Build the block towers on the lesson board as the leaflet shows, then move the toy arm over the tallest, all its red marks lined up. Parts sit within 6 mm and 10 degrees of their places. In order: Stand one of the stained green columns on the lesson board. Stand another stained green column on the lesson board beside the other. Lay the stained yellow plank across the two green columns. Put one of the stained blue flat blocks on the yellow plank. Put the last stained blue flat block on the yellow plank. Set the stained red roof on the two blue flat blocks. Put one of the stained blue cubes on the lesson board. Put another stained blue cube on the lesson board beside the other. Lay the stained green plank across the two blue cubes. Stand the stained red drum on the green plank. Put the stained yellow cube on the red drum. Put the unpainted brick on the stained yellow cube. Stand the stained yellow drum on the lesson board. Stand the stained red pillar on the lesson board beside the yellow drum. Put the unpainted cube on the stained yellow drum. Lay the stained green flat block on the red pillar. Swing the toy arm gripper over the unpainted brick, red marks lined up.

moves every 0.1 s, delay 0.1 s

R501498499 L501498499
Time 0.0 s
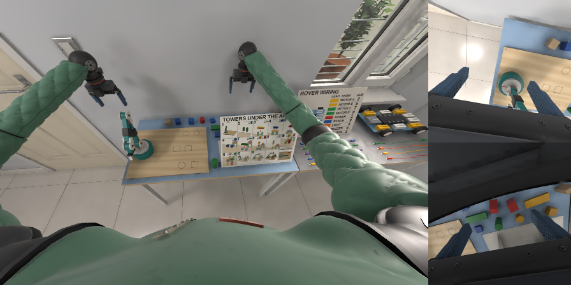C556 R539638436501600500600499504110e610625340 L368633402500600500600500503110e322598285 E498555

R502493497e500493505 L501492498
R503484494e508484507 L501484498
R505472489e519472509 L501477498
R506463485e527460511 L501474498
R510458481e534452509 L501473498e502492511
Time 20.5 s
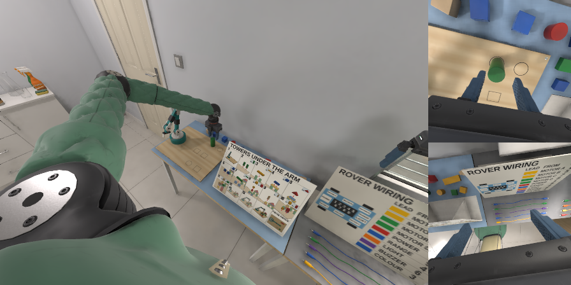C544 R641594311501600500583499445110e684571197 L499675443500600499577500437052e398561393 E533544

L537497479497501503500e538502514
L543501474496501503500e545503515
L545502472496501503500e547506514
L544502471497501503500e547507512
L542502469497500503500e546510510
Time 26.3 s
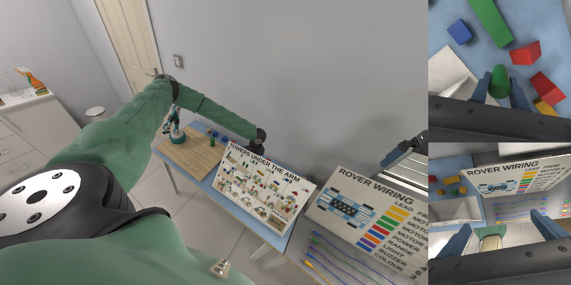C544 R641593311500600500583500445110e683571197 L556684396500600500600500508034e444567402 E533544

L472482536500511500500e478491499
L467485540500512500500e476492498
L465489536500512500500
L461493535500512500500
L460500532500512500500e477501496
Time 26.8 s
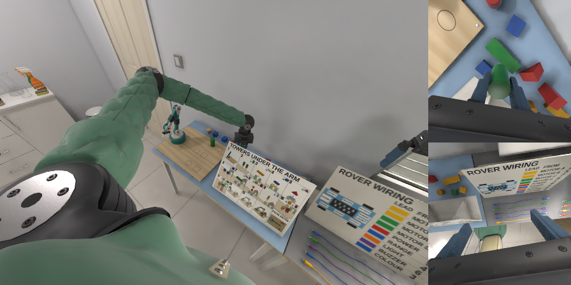C544 R641594311500600500583500445110e684571197 L541675415500600500599500488034e429560401 E533544

L458505530501512500500
L457508527501512500500
L459511522500511500500
L462510519500510500500e483505495
L469508514500508500500e490503497
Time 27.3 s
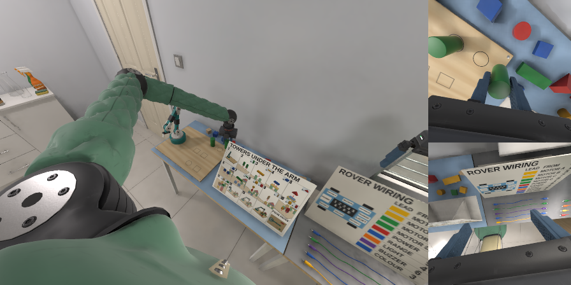C544 R641594311500600500583500445110e684571197 L520678430500600500594500467034e412561398 E533544

L480504508501505500500
L490502503
hold
L500498499500500501500
hold
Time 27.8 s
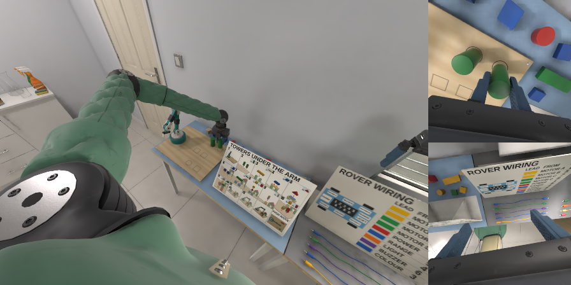C544 R641593311500600500583499445110e684571197 L510681435500600500591500459034e407561396 E533544

L500498499500500500500
hold
hold
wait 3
L500506498
L500514497
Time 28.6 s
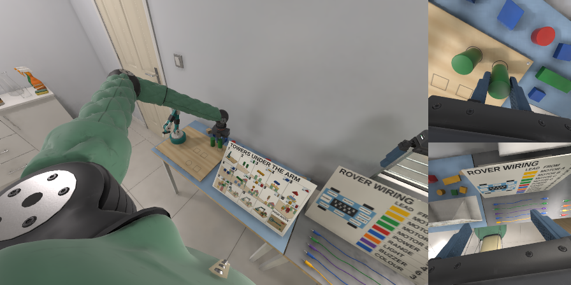C544 R641593311500600500583499445110e684571197 L510681435500600500591500459034e407561396 E533544

L499515497
L499510498
hold
L500500498500500500518
hold
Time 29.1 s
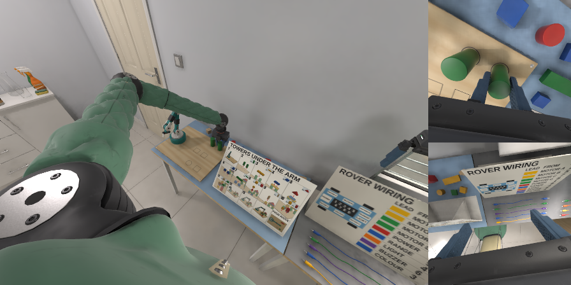C544 R641593311500600500583499445110e684571197 L510687434500600500591500459034e408564396 E533544

hold
hold
L499497499
L499488498
L500477498e502493501
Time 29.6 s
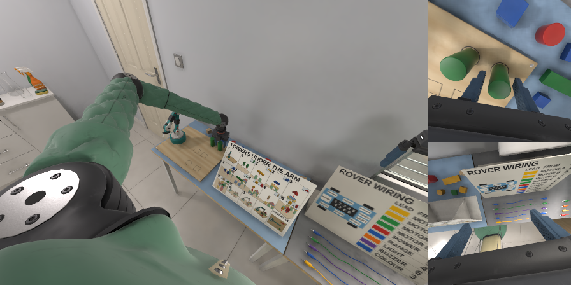C544 R641593311500600500583499445110e684571197 L510687434500600500591500459052e408564396 E533544

L503467497500501500500e501487501
L507462496500503500509e504486502
L517469493500507500500e514491505
L529479490500511500500
L538489484500515500500
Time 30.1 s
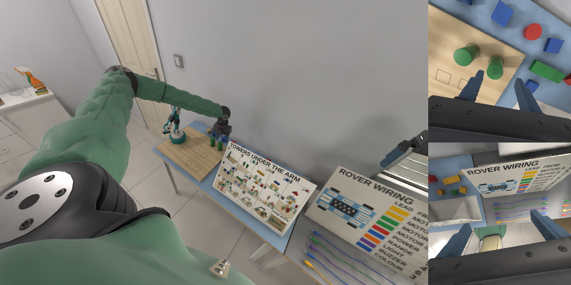C544 R641593311501600500583499445110e685571198 L514672432500600500589500454061e407557396 E533544

L542493481500518500500e540501511
Re500501504 L543494480500519500500e542501509
L542494480500519500500e543502509
L543494481500519500500e545504508
L542494482500518500500e542506506
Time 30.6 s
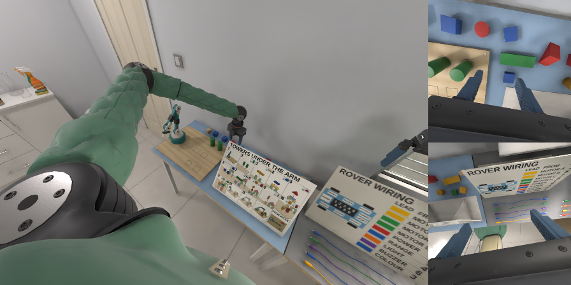C544 R641593311500600500583500445110e684571197 L536669422500600500569500428061e424556400 E533544

Re500503506 L542493482500519499500e543504505
L542494482500519499500e544503504
L541496483500518500500e544506502
Re500502506 L543493483500518500500e546505500
L541499479500519500500e546507499
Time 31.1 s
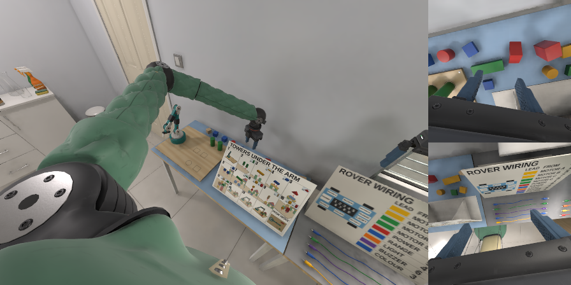C544 R641594311500600500583500445110e684571197 L559667413500600500540500409061e444557402 E533544

Re500508507 L537504477500519500500e543511498
L535501477500519499500e541508497
Re500507507 L531507476500518499500e538513496
L531507475500518499500e538512495
L529513473500519500500e539517494
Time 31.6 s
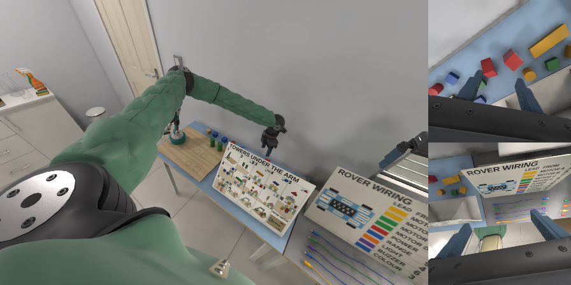C544 R641594311500600500583500445110e683572197 L579669401500600500506500400061e463559402 E533544

L527514474500518500500e536516493
L524519473500518500500e536519491
L522522472500518499500e535521490
L520525470500518499500e532521490
L516527470500518499500
